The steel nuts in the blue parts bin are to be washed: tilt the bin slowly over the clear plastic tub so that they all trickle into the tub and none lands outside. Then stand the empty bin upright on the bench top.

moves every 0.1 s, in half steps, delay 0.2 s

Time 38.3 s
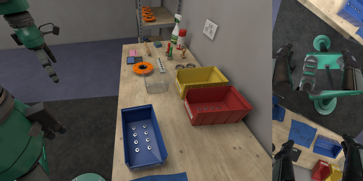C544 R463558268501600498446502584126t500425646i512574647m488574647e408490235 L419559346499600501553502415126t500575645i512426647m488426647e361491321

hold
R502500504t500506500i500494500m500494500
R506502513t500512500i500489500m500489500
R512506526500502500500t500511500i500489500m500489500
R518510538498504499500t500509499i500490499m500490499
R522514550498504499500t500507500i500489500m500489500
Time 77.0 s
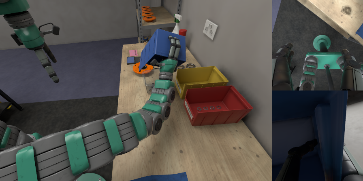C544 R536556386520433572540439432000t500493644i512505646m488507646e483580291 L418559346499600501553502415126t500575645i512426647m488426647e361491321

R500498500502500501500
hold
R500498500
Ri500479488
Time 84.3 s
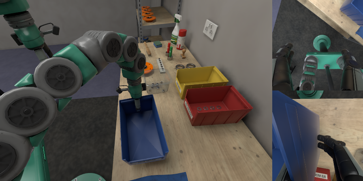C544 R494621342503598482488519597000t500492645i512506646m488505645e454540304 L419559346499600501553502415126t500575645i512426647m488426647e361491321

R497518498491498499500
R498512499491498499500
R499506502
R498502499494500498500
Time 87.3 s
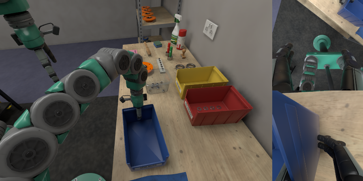C544 R494636341499597474485526595000t500492645i512506646m488506645e459550308 L418559346499600501553502415126t500575645i512426647m488426647e361491321

Rt500509496i500494497m500494497
Rt500499500i500501500m500501500
Rt500499500i500501500m500501500
Rt500498500i500501500m500501500
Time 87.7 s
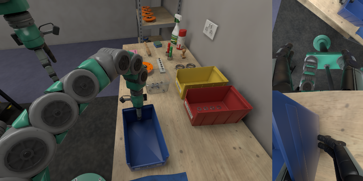C544 R494636341499597475485525596000t500491645i512507646m488507645e459549308 L418559346499600501553502415126t500575645i512426647m488426647e361491321

Rt500498500i500502500m500502500
R500500500t500495500i500506500m500506500
Rt500488500i500514500m500514501
Rt500481499i500517500m500517501
Rt500475498i500518500m500519501
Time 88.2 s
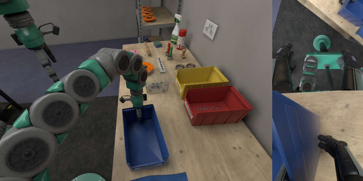C544 R494636341499597474485525596008t500486646i512512646m488511645e459550308 L418559346499600501553502415126t500575645i512426647m488426647e361491321

Rt500479499i500518500m500518500
Rt500489500i500514500m500514500
Rt500497501
hold
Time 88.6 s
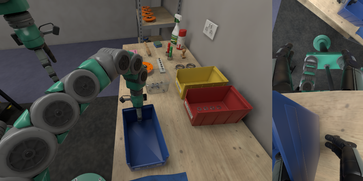C544 R494636341499597474485526595059t500459645i512535646m488535646e459550308 L418559346499600501553502415126t500575645i512426647m488426647e361491321

hold
hold
R500496500t500497500i500503500m500503500
R500488500503500499500t500498500
R500478500t500495500i500506500m500506500
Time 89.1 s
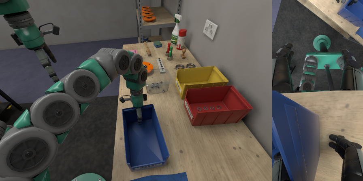C544 R494636341499597474485526595062t500459645i512539646m488539646e459549308 L418559346499600501553502415126t500575645i512426647m488426647e361491321

R500470500504500500500t500498500i500503500m500503500
R500460500506500502500t500494500i500506500m500506500
R498454499507500500500t500498500i500502500m500502500
R498444499507500500500t500494500i500506500m500506500
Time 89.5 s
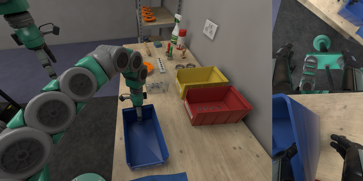C544 R494631341499597477485523596071t500455645i512544646m488544647e458545306 L418559346499600501553502415126t500575645i512426647m488426647e361491321

R499438497510500499500t500498500i500502500m500502500
R501434498510500499500t500493500i500507500m500507500
R499432497510500499500t500498500i500502500m500502500
R499428494511500502500t500494500i500506500m500506500
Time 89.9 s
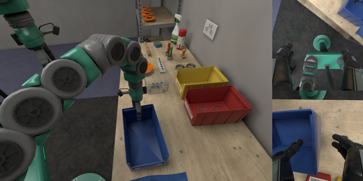C544 R494619341499599483485516597080t500451645i512548646m488548647e455536301 L418559346499600501553502415126t500575645i512426647m488426647e361491321

R499426490512500500500t500499500i500501500m500501500
R498430489512500500500t500494500i500506500m500506500
R496434488512500500500t500499500i500501500m500501500
R498436484511502502500t500494500i500506500m500506500
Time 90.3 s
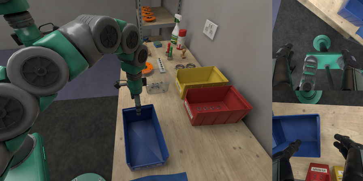C544 R493604339500600491485509598089t500446646i512553646m488553647e452527295 L418559346499600501553502415126t500575645i512426647m488426647e361491321

R495436482509502501500t500499500i500501500m500501500
R494444480509500501500t500494500i500506500m500506500
R492452476512500500500t500499500i500501500m500501500
R492462471509500501500t500494500i500507500m500506500
